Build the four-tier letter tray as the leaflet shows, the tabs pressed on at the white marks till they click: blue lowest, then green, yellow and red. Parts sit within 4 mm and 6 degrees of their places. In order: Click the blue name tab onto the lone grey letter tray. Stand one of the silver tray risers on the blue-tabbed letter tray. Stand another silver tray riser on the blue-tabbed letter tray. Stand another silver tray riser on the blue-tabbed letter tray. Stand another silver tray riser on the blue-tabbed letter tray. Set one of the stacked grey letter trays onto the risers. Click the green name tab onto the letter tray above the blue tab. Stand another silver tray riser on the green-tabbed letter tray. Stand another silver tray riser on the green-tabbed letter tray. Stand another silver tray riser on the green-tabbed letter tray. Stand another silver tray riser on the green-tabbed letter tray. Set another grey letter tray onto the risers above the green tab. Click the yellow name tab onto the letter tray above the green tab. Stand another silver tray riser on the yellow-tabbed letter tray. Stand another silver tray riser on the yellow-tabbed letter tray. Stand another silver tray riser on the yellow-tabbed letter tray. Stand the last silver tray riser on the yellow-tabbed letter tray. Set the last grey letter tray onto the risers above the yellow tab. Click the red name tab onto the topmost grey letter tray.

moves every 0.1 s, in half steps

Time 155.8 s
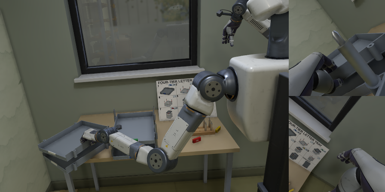C521 R615557568500600500498500600096t515488623i521606624m504606625r487607622l472604602e675560518 L408671510459586530569551448000t515461624i521445625m504447625r488447622l473440609e505643427

hold
hold
L503494500
hold
hold
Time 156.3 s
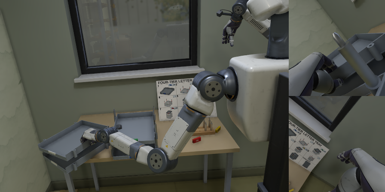C521 R615557568500600500498500600096t515488623i521606624m504606625r487607622l472604602e675560518 L408671510459586530569551448000t515461624i521445625m504447625r488447622l473440609e505643427

hold
L503470500
L507440500
L517414504504498505500
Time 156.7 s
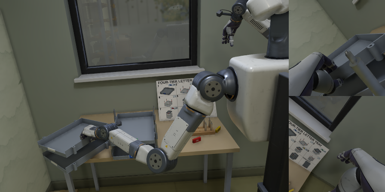C521 R614557568500600500498500600096t515488623i521606624m504606625r487607622l472604602e675560518 L409663510459586530569551448000t515462624i521445625m504447625r488447622l473439609e505643426

L527408507504496505500
L541410512502492504500
L553416518502492504500e522514525
L567426523502490504500
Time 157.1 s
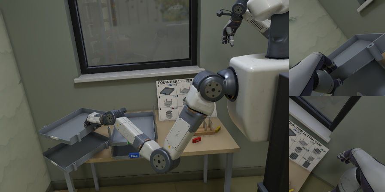C521 R615557568500600500498500600096t515488623i521606624m504606625r487607622l472604602e675560518 L418646513457585529571552452000t515462624i521445625m504448625r488448622l473440609e508645429

L576434524504488505500
L582446526504486505500
L588454528504486505500
L593464531504486505500e559520549
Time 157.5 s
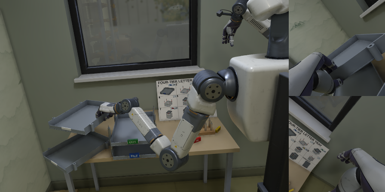C521 R615557568500600500498500600096t515488623i521606624m504606625r487607622l472604602e675560518 L431637517453584526574554459000t515462624i522445625m504448625r488448622l473440609e518650438

L595470532502486504500
L596476533502486504500e563514547
L596480533503484507500e542506527
L599486533503484507500t501475489m500503498e517502507
